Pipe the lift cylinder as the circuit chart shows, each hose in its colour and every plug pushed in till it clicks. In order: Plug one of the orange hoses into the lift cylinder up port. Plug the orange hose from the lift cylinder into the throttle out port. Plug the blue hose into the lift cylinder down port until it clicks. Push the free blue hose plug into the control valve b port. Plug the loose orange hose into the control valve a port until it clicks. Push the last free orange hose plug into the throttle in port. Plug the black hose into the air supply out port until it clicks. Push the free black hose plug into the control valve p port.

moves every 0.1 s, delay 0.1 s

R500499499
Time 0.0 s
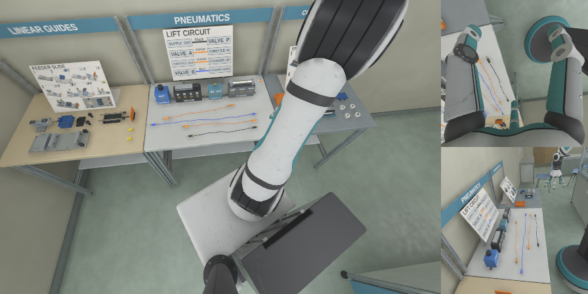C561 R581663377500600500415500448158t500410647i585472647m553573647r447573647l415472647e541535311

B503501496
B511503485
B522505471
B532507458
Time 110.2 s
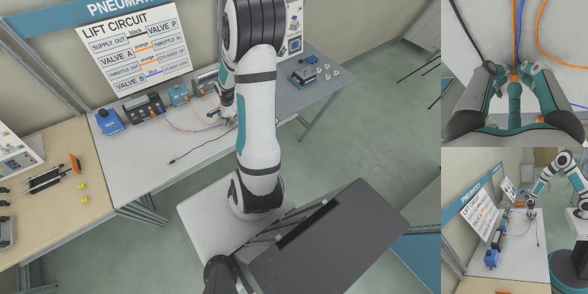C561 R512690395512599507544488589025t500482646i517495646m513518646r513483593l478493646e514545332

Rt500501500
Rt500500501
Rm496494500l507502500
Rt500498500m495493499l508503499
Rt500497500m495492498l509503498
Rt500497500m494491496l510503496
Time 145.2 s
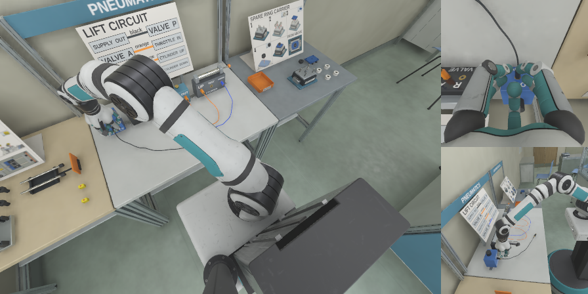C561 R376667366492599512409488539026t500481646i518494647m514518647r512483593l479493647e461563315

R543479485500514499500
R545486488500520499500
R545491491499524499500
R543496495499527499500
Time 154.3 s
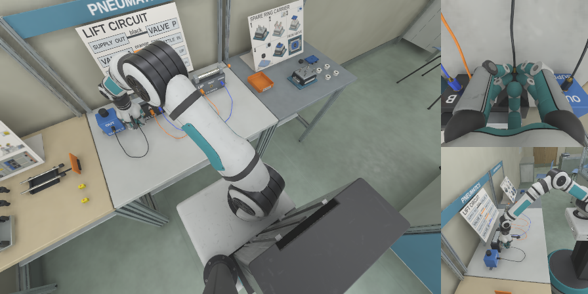C561 R396680382493599512409489539018t500481647i518495647m508507646r512483593l491495646e468561323

hold
R501499500500500500500
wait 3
R501498500
R500498501500500501500
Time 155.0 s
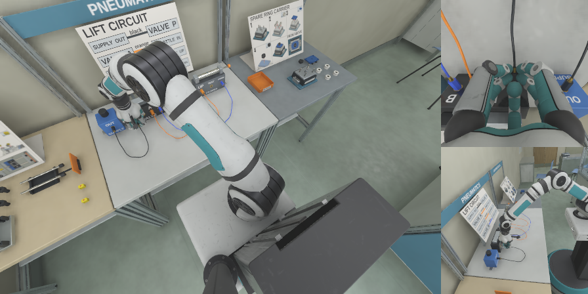C561 R396680382494599512408490538018t500481647i518495647m508507646r512483593l491495646e468562323

R498498503
R497498505
R498498506
R498498505
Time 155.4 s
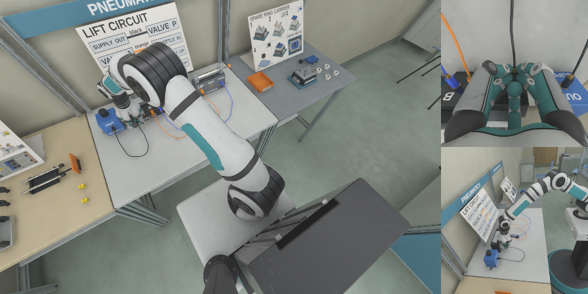C561 R394679384493599512408489538018t500481647i518495647m508507646r512483593l491495646e468563324

R499498504500500501500
R499498503
hold
hold
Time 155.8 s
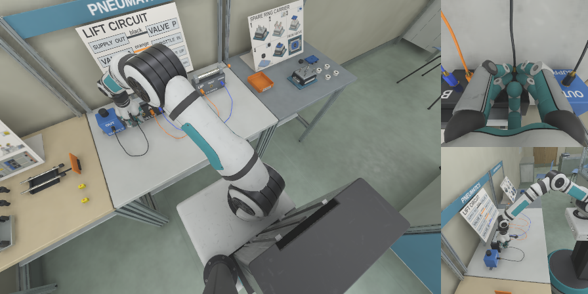C561 R393679385493599512408489538018t500481647i518494647m508506645r512483593l491494645e467564325

Rt500502499i499500499
Rt500504498i498500499
Rt500505497i498500498
Rt500507496i497500498
R500498503t500507495i497501498
R498498504t500507495
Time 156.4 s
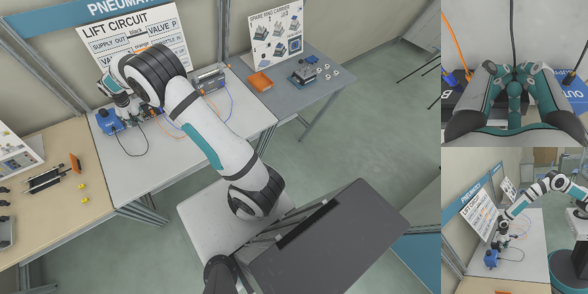C561 R393679386493599512408489538017t500482646i518494646m508506645r512483593l491494645e467564325

R498498505
R498498506
R498498505
hold
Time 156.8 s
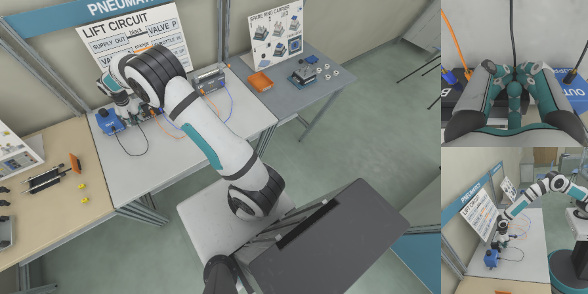C561 R393679387493599511408489538017t500483645i518494646m509506645r512483593l492494645e467565326

R499498503t500499503i499501501
R500498502t500499504
R501498500t500499504i498502501
R502498498t500501502i497503500
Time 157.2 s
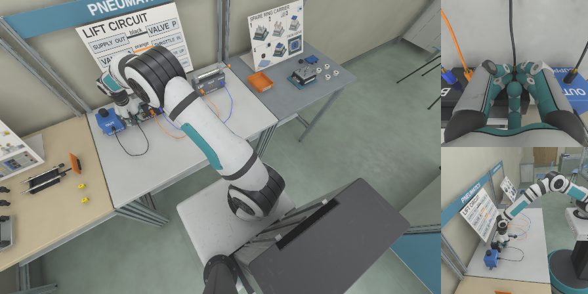C561 R392679387493599511408489538018t500481647i518493647m508506645r512483593l492493645e466565326

R502499498t500503499i496504498
R502499498t500505496i496503497
hold
hold
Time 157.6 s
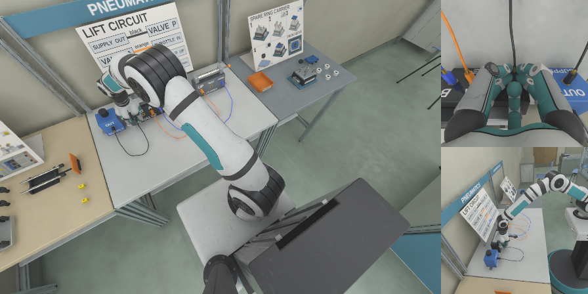C561 R393679386492599512408489538017t500481649i517495648m507507646r512483593l491495645e467564325

hold
Rt500499500i502498500m503504500l495499500
Rt500498499i503497500m504506500l493498500
Rt500499498i503496500m504506500
Ri501498501m504506500l493498500
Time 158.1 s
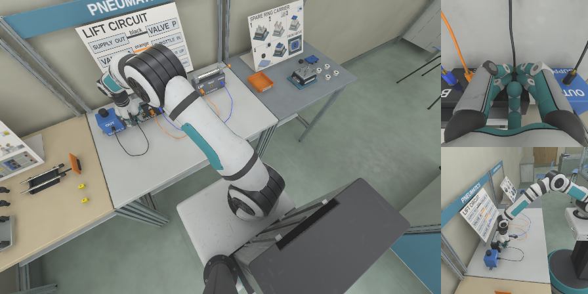C561 R393679386492599512408488538019t500482647i517494646m508509645r512483593l488494645e467564325

Rt500500501i499501500l496499500
Rm501502501l498500501
Rm499501501l500501501
Rm499500501
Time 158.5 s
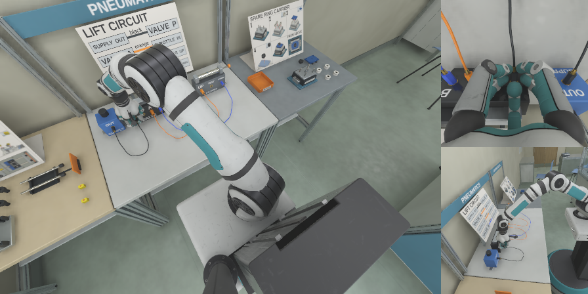C561 R393679386492599512408488538024t500481647i518494647m512515646r512483593l481493646e467564325

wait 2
R502499498
R504500496
R506501493
R507501492
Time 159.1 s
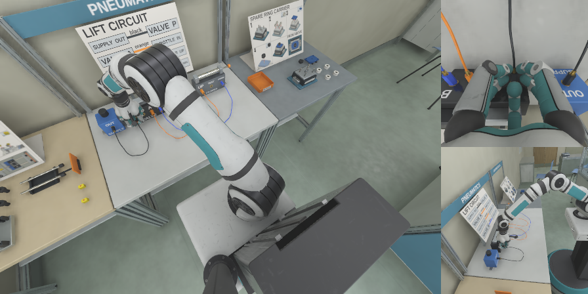C561 R393679385492599512408488538023t500481647i518494646m511515646r512483593l482494646e467564325

R506500493
R504500495500500499500
R503500497l500501500
R502499499500500500500
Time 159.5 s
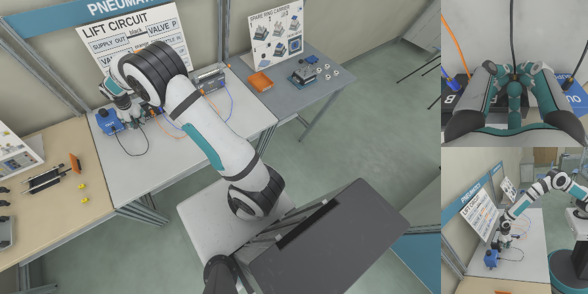C561 R395680383493599512408489538023t500481647i518494646m511515646r512483593l482494646e468562323

hold
hold
R501499499m495494500l507502500
Rm495494499
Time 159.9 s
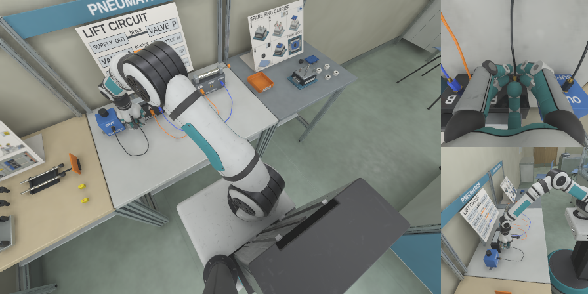C561 R396680382493599512408489538023t500481647i518494646m511515646r512483593l482494646e468562323

Rm495493498l508502499
Rm493491496l510503496
Rm494491495l511504495
Rm493491495l511504495
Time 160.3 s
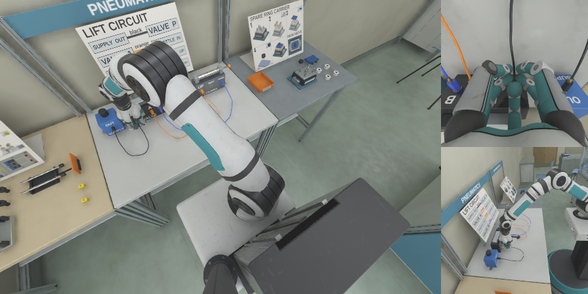C561 R396680382493599512408489538017t500481647i518494646m505507645r512483593l491497645e468562323

Rm492490493l511505494
Rm491489492l513506492
Rm490489490l514507490
Rm489489490
Rm489490490l513508490
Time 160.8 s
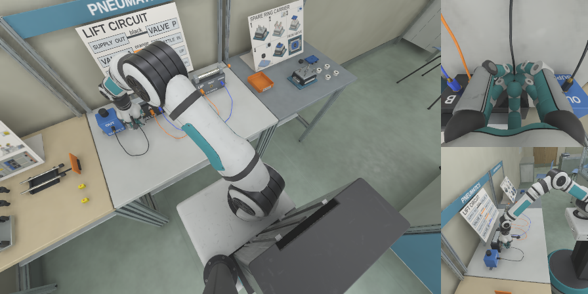C561 R396680382493599512408489538016t500481647i518494646m505505645r512483593l493497645e468562323

hold
hold
R500499501
R499499503
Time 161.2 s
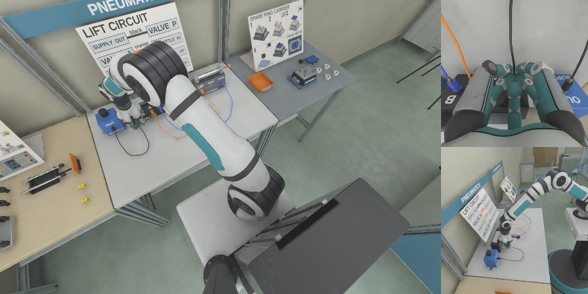C561 R396680382493599512408489538015t500481647i518494646m504505644r512483593l494497645e468562323

R498498505
R497498507
R495497509
R494496511m492499496l504507496
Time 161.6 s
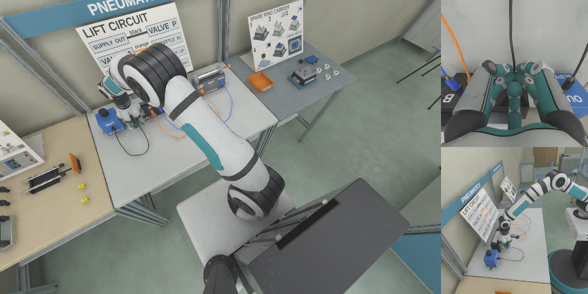C561 R394680384494599511408490538016t500481647i518494647m507501643r512483593l496494644e467563325

R493496512m485499494l506514494
R493496512m484496492l509515491
R493496512r500501501l510515490
R494497511m483495491r499502502
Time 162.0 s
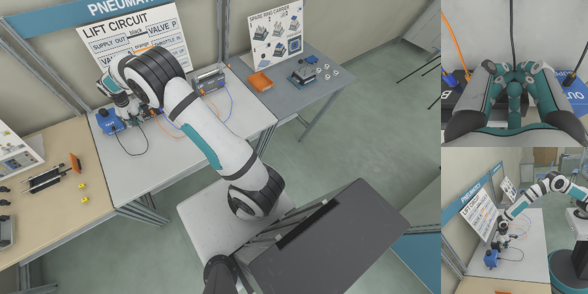C561 R392679387494599511408490538018t500479648i520493647m509499643r513482592l498491643e466565326

Rm483495490l510515490
hold
R498498506
R500499502
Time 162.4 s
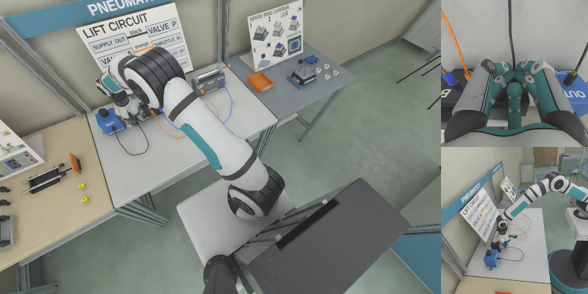C561 R392679387494599511408490538019t500478648i520492648m509498643r512483592l498490643e465566327

R502499499
R504499498
R503499499m487501496r501498499l504513496
Rm485498493r501497498l508514493
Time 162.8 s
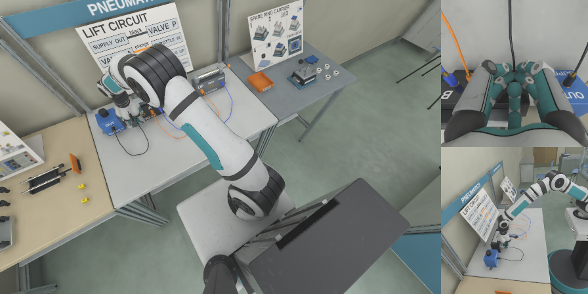C561 R394679385493599512408489538016t500479648i519493647m507501644r512484594l496493644e467564325

Rm483495490l510514491
Rm483494490r500500499l511515490
Rm496506499r500501500l495506499
Rm500509501l492502501
Rm501509501r500501501
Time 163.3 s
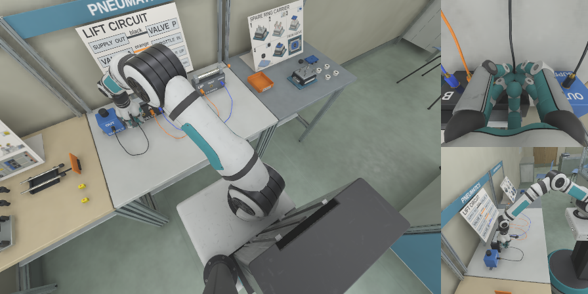C561 R394679385493599511408489538016t500481647i518494647m506504644r513482592l495495644e467564325

Rm501508501l492500501
Rm502508500l492499500
Rm504506500l493499500
Rm507504500l493497500
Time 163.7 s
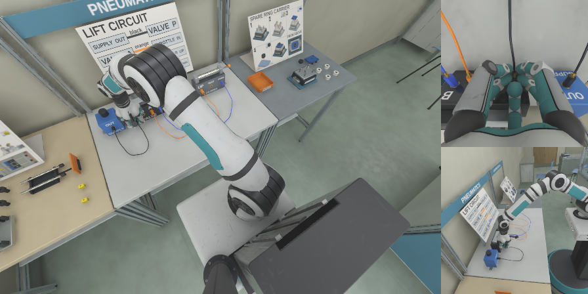C561 R394679385493599512408489538019t500481647i518494646m508510644r513483593l489494644e467564325

Rm507505502l492496502
Rm504503502l495498502
Rm501502502l497500502
Rm499501501
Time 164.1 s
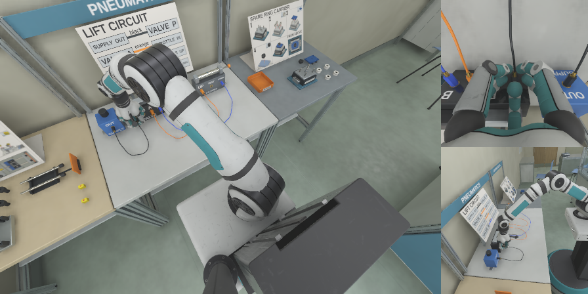C561 R394679385493599512408489538025t500481647i518494646m514516645r513483593l481492644e467564325

Rl500501501
Rm499501501l500501501
R501498499
R502494498
R503489497m499500500
R505479493
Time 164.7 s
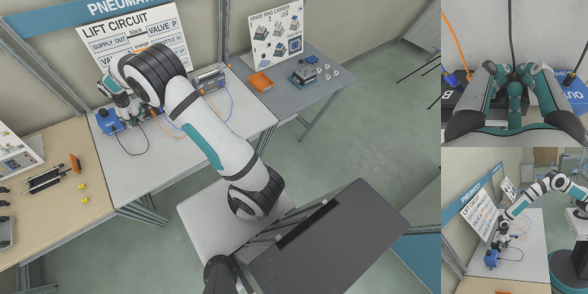C561 R394679385493599512408489538026t500481647i518494646m514518647r513483593l479493647e468563324

R508470488
R513464481
R517460475500500501500
R519457471501500501500
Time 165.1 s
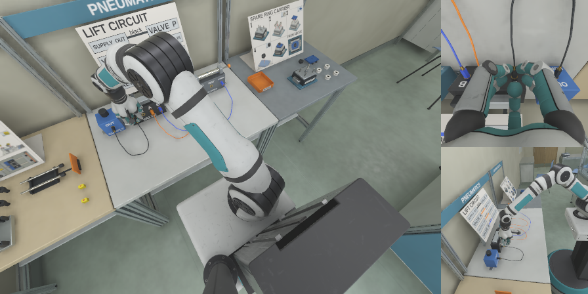C561 R396669381493599512408489538026t500481647i518494646m513519647r513483593l479493647e473554319

R520456469502500501500
R519456470504500502500
R518458473505500503500
R514468480504500502500
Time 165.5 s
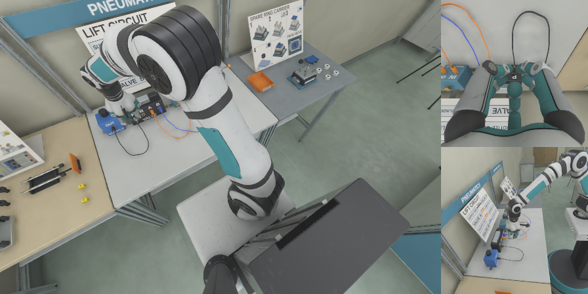C561 R405648367490598516409484537026t500481647i518494646m513518647r513483593l479493647e487539306

R509479487502500501500
R504490494
hold
hold
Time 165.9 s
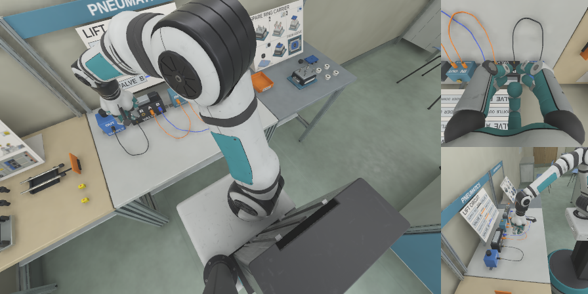C561 R408638361487597521409480537026t500481647i518494646m513518647r513483593l479493647e495534299

hold
hold
hold
hold
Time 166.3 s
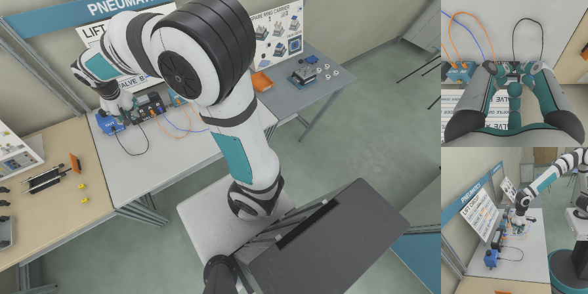C561 R409638361487597520409481537026t500481647i518494646m513518647r513483593l479493647e495534299

hold
hold
hold
hold
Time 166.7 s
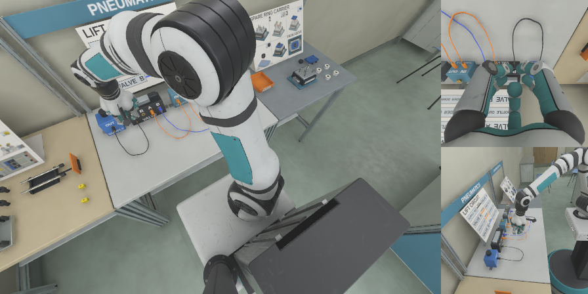C561 R409638361487597520409481537026t500481647i518494646m513518647r513483593l479493647e495534299

hold
hold
hold
hold
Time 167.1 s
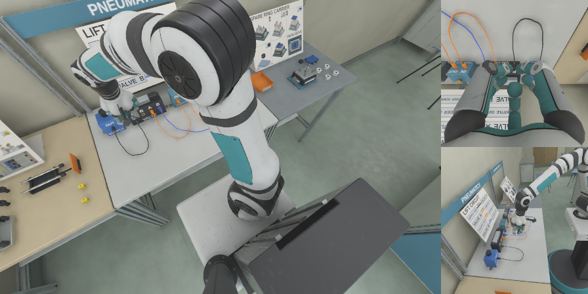C561 R409638361487597520409481537026t500481647i518494646m513518647r513483593l479493647e495534299

done
